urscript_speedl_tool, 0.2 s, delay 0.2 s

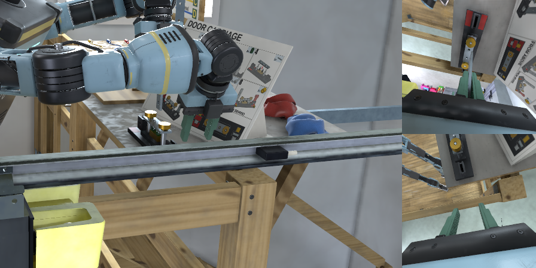R 26 447 1358, -15 93 34, 91 0 41, 45. L -66 373 1586, 13 94 -31, 91 1 42, 6. Base. Camera 555, 2 31 95, 100 -8 0

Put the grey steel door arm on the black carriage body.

speedl(in_tool([0.000, 0.000, 0.000, 0.00, 0.00, 0.00]), a=5) # right
rq_move(150) # right
speedl(in_tool([-0.193, -0.014, 0.069, 0.00, 0.00, 0.00]), a=5) # left
rq_move(255) # left
set_base([0.000, 0.000, 0.00])
